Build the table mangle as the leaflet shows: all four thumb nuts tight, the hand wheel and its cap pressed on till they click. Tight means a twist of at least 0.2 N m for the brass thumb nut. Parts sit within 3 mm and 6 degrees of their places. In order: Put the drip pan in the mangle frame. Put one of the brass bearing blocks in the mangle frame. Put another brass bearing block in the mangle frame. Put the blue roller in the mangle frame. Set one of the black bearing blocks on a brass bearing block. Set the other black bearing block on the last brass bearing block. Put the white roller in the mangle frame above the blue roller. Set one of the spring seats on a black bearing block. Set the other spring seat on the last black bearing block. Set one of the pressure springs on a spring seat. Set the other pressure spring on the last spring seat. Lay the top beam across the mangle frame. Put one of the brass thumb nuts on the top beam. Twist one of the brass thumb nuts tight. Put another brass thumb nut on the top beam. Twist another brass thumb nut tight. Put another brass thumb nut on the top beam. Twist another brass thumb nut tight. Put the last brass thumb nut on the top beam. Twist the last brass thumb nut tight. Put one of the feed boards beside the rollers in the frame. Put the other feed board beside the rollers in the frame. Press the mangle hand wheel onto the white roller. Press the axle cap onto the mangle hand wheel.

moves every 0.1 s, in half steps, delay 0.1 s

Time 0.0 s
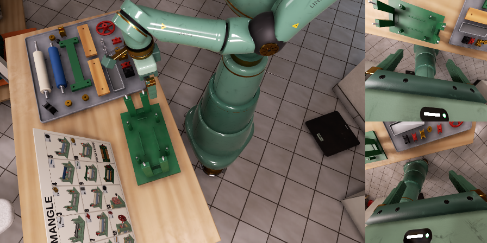C566 R467645441500600500466500594110e500587506 L478656354500600500466500594110e550607351

hold
L512502489
L526506472
L554518458
L581530449
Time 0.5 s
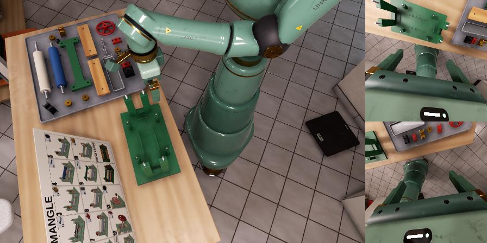C566 R467645441500600500466500594110e500587506 L480657352500600500466500594110e552608350

L602542448
R503498500 L612548449
L616552454
L617554458e617498455
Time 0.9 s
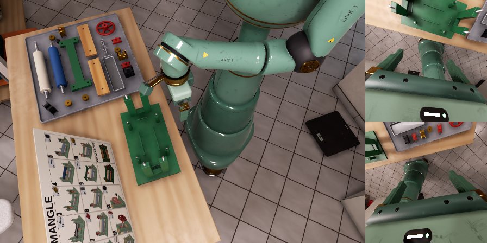C566 R467645441500600500466500594110e500587506 L502666340500600500466500594110e571612343

L616558462
L617560464
L616562465
L614564469
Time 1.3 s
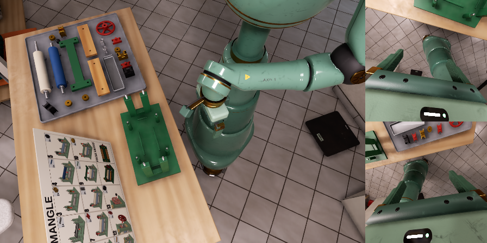C566 R467645441500600500466500594110e500587506 L527678331500600500466500594110e595611334

L613568471499500501500
L611570472
L611576475
L608580478
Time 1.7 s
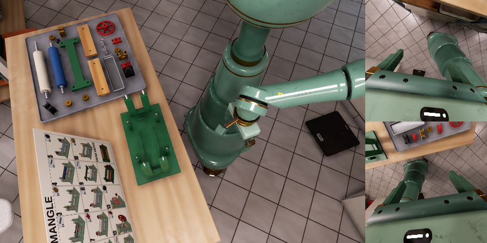C566 R467645441500600500466500594110e500587506 L550693325500600500466500594110e612604328

L601584482
L595588484
L581592492
L561590497
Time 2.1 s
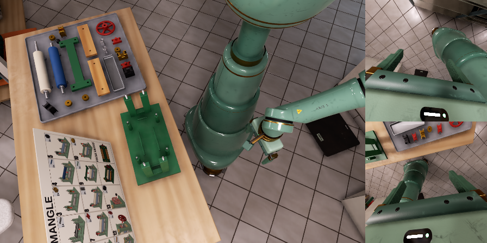C566 R467645441500600500466500594110e500587506 L571711321500600500466500594110e617601327

L537578504
L518560508
L507538507
hold
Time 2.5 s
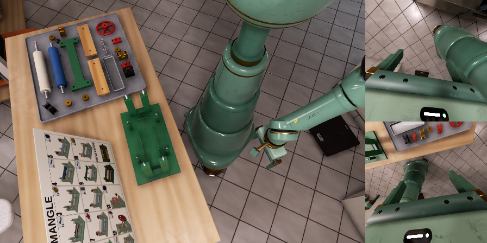C566 R467645441500600500466500594110e500587506 L578726322500600500466500594110e608605329

hold
hold
L500500500
hold
R499500501501494501500e494494503
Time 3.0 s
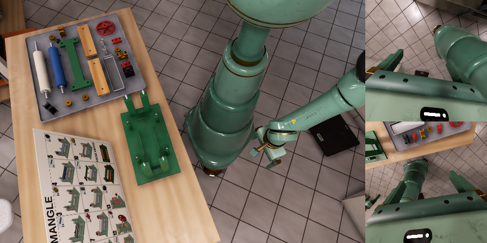C566 R467645441500600500466500594110e500587506 L578727322500600500466500594110e606606330

R498498504501486501500e486482508
R497498511501478504500e478468515
R495498518501470504500e474456522
R495500530504464504500e471446527
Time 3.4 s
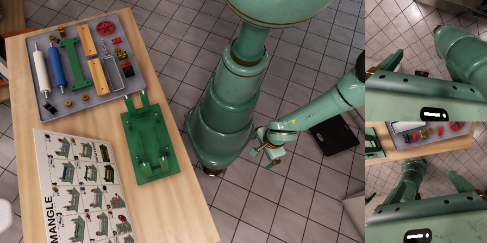C566 R467645442498600501458498591110e498584507 L578727322500600500466500594110e606606330

R496500542506462503500e472436532
R500502558507460502500e478426538
R502504572507460499500e486420541
R508504584506464497500e496418542
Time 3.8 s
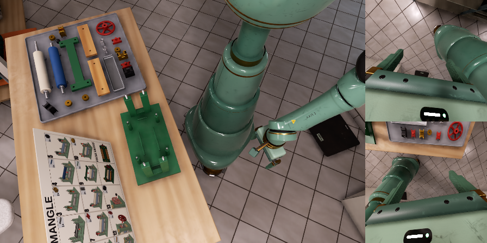C566 R466646451495600504435493576110e492571514 L578727322500600500466500594110e607607330

R513502592504468496500e507418545
R520500594503472494500e520426547
R527500590500478494500e530432546
R533500579496484493500e536442541
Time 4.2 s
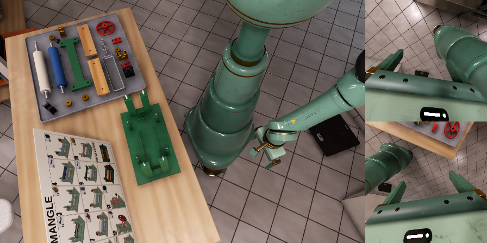C566 R469646469496600506418493557110e494554523 L578727322500600500466500594110e606607330

R535500566495488494500e537456534
R534500553495490494500e536466529
R530500538494492497500e532476522
R523500525494496497500
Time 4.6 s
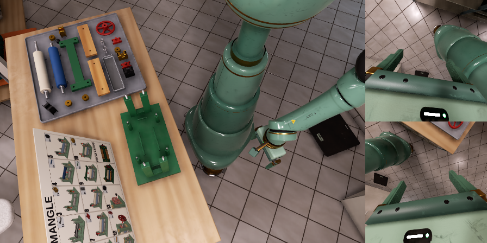C566 R476646483499600503413498549110e502544531 L578727322500600500466500594110e606607330

R515502513
R505500506
hold
hold
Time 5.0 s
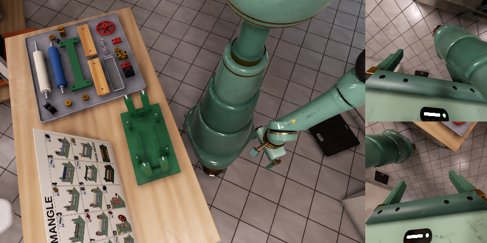C566 R480647486500600500412500547110e505542533 L578727322500600500466500594110e606606330

hold
hold
B500499505
B500497515
B500494526
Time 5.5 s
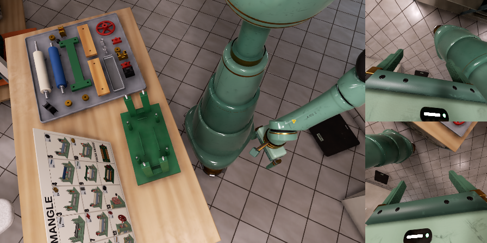C566 R479646486500600500411500546110e504542533 L579727322500600500465500594110e606606330

B501492537
B501490547
B501488556
B501486564
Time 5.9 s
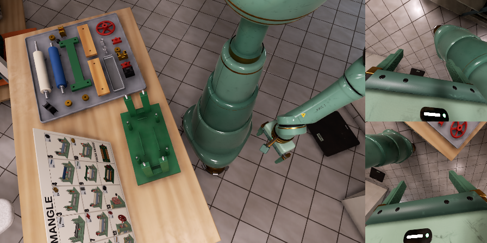C566 R469646479500600500407500536110e491542529 L587727328500600500455500589110e613606337

B501485571
B502483576
B502482580
B502482582
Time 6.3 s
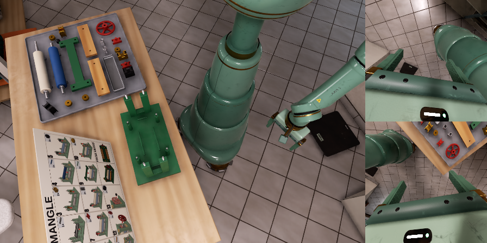C566 R453646463500600500401500516110e466542517 L600727340500600500437500578110e623606354

B502482584
B502482583
B502483581
B501484576
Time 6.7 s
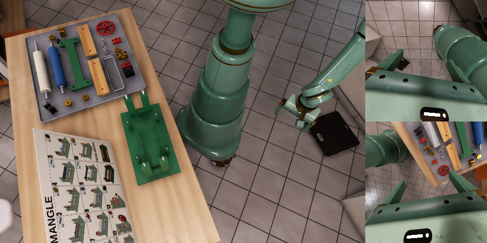C566 R439646441500600500400500492110e439542497 L611727357500600500420500561110e630606376

B501485570
B501486563
B501488556
B501490547
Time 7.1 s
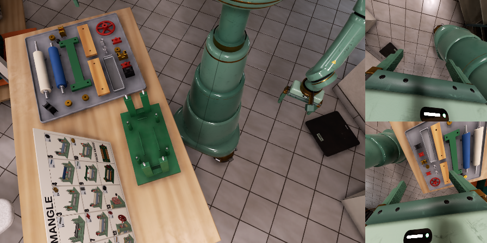C566 R432646422500600500404500472110e420542475 L618727372500600500410500544110e633606396

B501492537
B500494526
B500497515
hold
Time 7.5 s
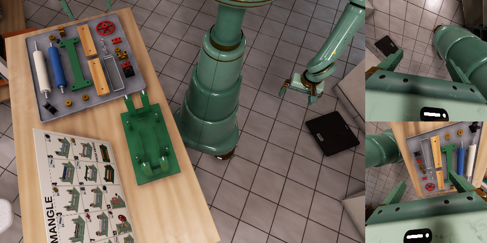C566 R430647411500600501407500463110e412542461 L620727380500600500406500535110e632606406

hold
hold
hold
hold
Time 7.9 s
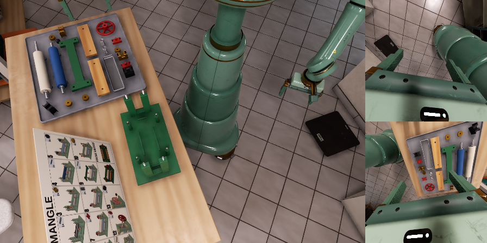C566 R431646411500600500407500463110e412542460 L620727380500600500406500534110e632606407

hold
R500504500 L500504500
R500512500e501514501 L500512500e499512501
R501522499e501526504 L500522500e501524504
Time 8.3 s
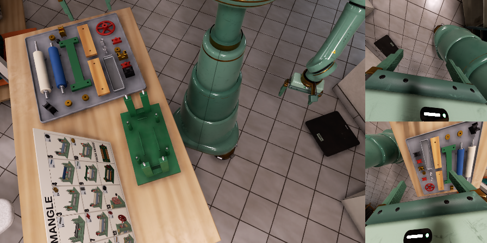C566 R430647411500600500407500463110e412542460 L620728380500600500406500534110e632607407

R501530501e501534504 L501530501e503534506
R500538500e501540501 L500538500e500540500
R500546500e500546500 L500548500e495546494
R501556501e500552497 L500556500e488550490
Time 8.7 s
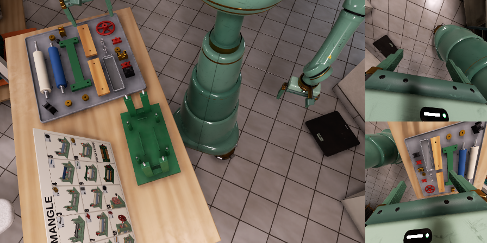C566 R431654411500600500407500463110e412549460 L620735380500600500406500534110e632613407

R500550500e500548497 L500550500e492548494
R500546500e500546500 L500546500e496544498
R500542500e500544500 L500542500e500542500
R501540501e501544501 L500540500e501542501
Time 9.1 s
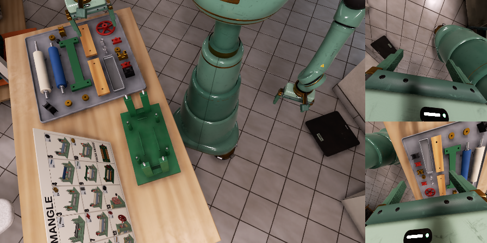C566 R430665411500600501407500463110e412559460 L620746381500600500406500534110e630623406

R501540499e500542500 L501540499e501542501
R500540500e501542501 L503542500e501542501
R500542497e500544500 L500544500e500544500
R501546501e500546500 L500544500e499544499
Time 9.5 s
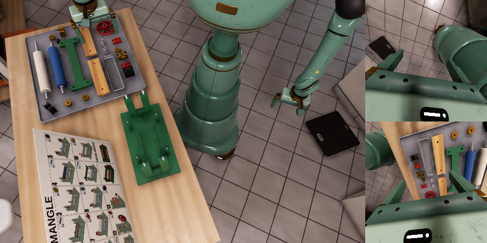C566 R430674411500600500407500463110e412568460 L620755380500600500406500534110e630632406

R501544501e500544500 L500542500e500544500
R499540501e500542503 L500540500e503542503
R500542500e500542503 L501542501e501544501
R501544501e500546500 L501544501e499544499
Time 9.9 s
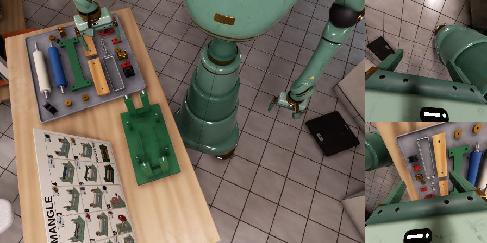C566 R430682411500600500407500463110e412578460 L620763380500600500406500534110e630641406

R501540499e500542500 L500542500e499542501
R500542500e500542500 L500542500e500542500
R500542500e499542499 L500542500e500542500
R500542500e500542500 L500542500e500542500
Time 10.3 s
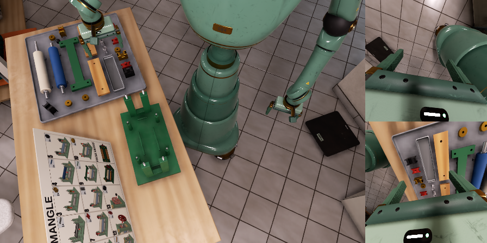C566 R431692411500600500407500463110e412587460 L620773381500600500406500534110e630650406

R500542500e500542500 L500542500e500542500
R500542503e500542500 L500542500e500542500
R500542500e499542499 L500542500e500542500
R500542500e499542499 L500542500e500542500
